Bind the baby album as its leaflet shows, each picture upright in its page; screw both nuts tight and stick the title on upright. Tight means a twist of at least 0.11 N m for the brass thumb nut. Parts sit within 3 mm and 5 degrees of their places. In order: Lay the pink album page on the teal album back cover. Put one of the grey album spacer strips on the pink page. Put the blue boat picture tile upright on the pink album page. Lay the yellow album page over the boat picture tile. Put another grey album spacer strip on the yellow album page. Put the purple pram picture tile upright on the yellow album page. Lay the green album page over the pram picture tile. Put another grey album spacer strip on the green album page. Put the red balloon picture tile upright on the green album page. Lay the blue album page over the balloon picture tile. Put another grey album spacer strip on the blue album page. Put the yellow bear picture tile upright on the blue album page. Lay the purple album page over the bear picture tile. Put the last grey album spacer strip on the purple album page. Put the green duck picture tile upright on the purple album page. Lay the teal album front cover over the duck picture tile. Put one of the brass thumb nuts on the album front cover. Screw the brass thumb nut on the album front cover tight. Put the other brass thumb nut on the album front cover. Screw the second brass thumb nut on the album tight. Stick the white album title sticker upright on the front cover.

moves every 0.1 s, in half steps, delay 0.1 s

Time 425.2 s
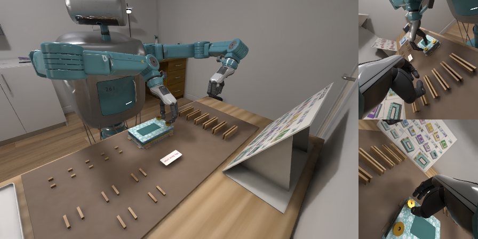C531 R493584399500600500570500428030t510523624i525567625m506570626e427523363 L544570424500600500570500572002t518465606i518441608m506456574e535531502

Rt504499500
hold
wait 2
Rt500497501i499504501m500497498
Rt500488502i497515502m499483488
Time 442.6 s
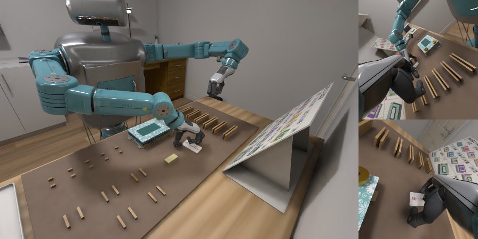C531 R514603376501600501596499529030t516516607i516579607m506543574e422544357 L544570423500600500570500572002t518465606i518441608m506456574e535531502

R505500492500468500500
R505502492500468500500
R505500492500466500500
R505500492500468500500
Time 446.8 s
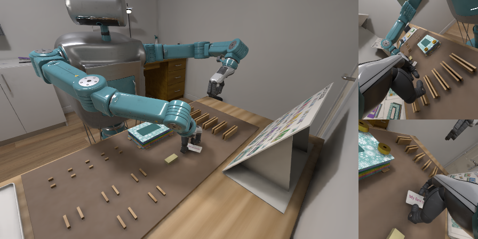C531 R516602372500600500566500575018t517523606i517569608m506543568e436548372 L544570423500600500570500572002t518465606i518441608m506456574e535531502

R501476502
R500484500
R500494500
R500500500500498500500
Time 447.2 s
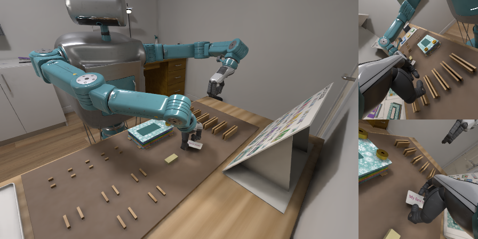C531 R516599373500600500566500575018t517523606i517569608m506543568e435547371 L544570424500600500570500572002t518465606i518441608m506456574e535531502

hold
hold
R498494501500510500500e480494475
R494490501500520500500e461492453
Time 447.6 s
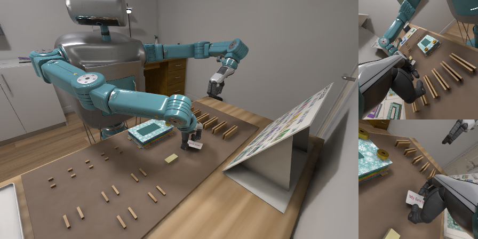C531 R516598373500600500566500576018t517523606i517569608m506543568e436546372 L544570424500600500570500572002t518465606i518441608m506456574e535531502

R486488504500530500500
R481484507500534500500
R476484510500536500500
R474486511500538500500
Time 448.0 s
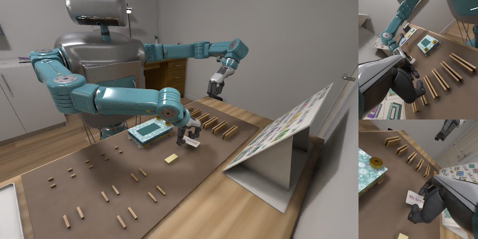C531 R513595374500600500581501559018t517523606i517569608m506543568e426544361 L544570423500600500570500572002t518465606i518441608m506456574e535531502

R472488513502538499500
R470490516502536499500
R470490516502536499500e466458479
R469490515502538499500e471456483
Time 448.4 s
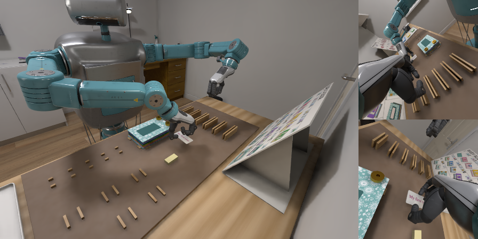C531 R507593377501600499594500535018t517523606i517569608m506543568e416539352 L544570423500600500570500572002t518465606i518441608m506456574e535531502

R467490516501538502500
R467492516501538502500
R467492516501538502500
R466494517501538502500
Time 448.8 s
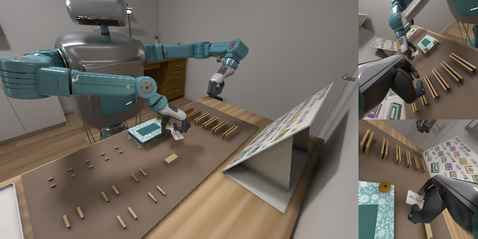C531 R500591380501600500600500508018t517523606i517569608m506543568e411530350 L544570423500600500570500572002t518465606i518441608m506456574e535531502

R466492514500538500500
R467494516500538500500
R467494516500538500500
R467494516500538500500e502486503
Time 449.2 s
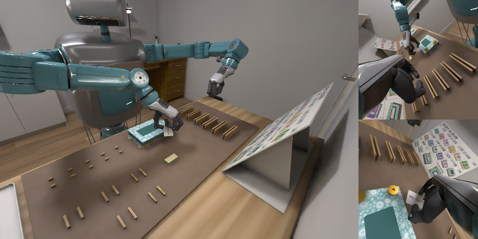C531 R493589383500600500598499480018t517523606i517569608m506543568e408527349 L544570423500600500570500572002t518465606i518441608m506456574e535531502

R469496515500538500500e510486508
R469496515500538500500e513490509
R469498515500538500500e515492509
R469498515500536500500
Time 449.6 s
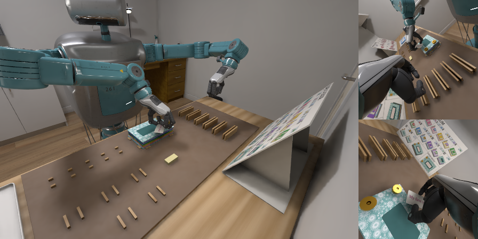C531 R486588386501600499588499453018t517523606i517569608m506543568e409525350 L544570424500600500570500572002t518465606i518441608m506456574e535531502

R469498515500536500500
R470500516501538502500
R474502514501538502500
R475504513500536500500
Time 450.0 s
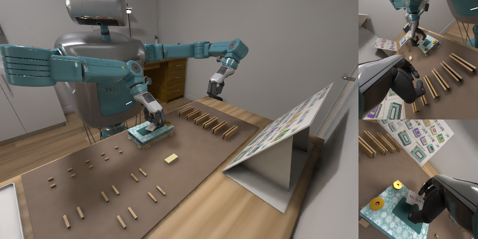C531 R479588389501600500572499430018t517523606i517568607m506543568e413524352 L544570423500600500570500572002t518465606i518441608m506456574e535531502

R476506510498536501500
R479508508498536501500e529502520
R486510508500530500500e525502517
R493508504501522502500
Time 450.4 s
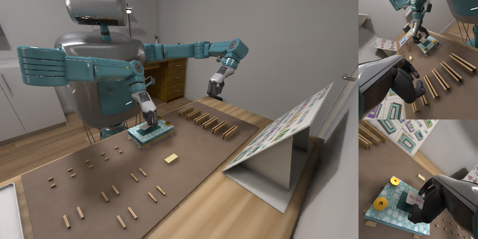C531 R475589391501600499551498414018t517523606i517568607m506543568e419525356 L544570424500600500570500572002t518465606i518441608m506456574e535531502

R496506500501512502500
hold
hold
hold
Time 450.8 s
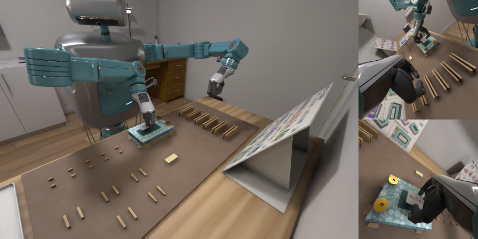C531 R474590392501600499544499410018t517523606i517568607m506543568e421526357 L544570423500600500570500572002t518465606i518441608m506456574e535531502

R503510501497498507500
R504520502496496512500
R503524501497496511500
R502520499499496506500
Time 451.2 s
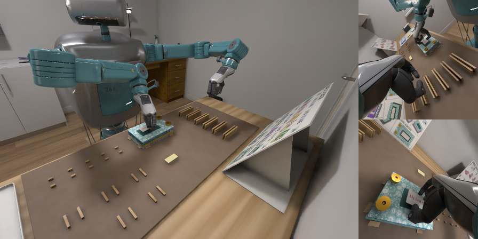C531 R474593392495600497546500411018t517523606i517568607m506543568e423526358 L544570424500600500570500572002t518465606i518441608m506456574e535531502

hold
hold
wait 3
R500504500
hold
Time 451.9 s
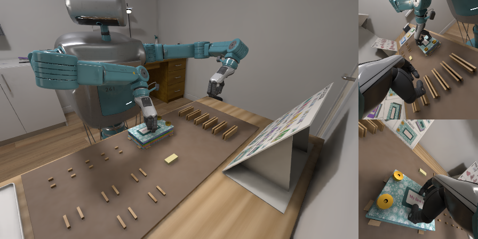C531 R474595392494600497547500412018t517523606i517568607m506543568e423528359 L544570423500600500570500572002t518465606i518441608m506456574e535531502

R500506500
hold
R500502500
R500500500
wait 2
Rt500501500i500498499
Rt500500499i500499500
